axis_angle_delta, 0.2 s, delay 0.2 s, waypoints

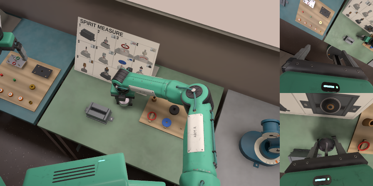R 629 9 50, 0 1 -100, -8 -100 -1, 54. L 604 420 433, 1 -1 -100, 0 -100 1, 110. Base. Camera 30 -101 1326, 45 2 -89, 6 -100 0

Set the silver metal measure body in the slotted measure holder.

right position: 0.0 0.1 2.8; rotation: -0.10 0.23 -0.97 0.8; gripper: 4.5
left position: 0.0 0.0 0.0; rotation: 0.73 0.68 0.05 0.6
base: 0.0 0.0 0.0
